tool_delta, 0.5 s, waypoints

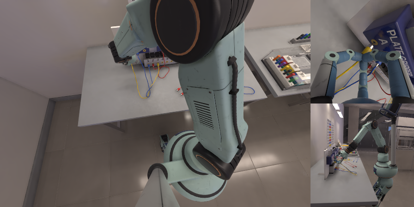R -156 501 511, -7 76 65, 86 -28 43, 0, tips 0 -8 133, 7 3 130, -6 7 134. Base. Head -9 68. Camera 661, 0 93 37, 100 0 0

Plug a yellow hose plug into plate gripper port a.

R511505510500500500499t500507495i495498496m510491491 B500500500
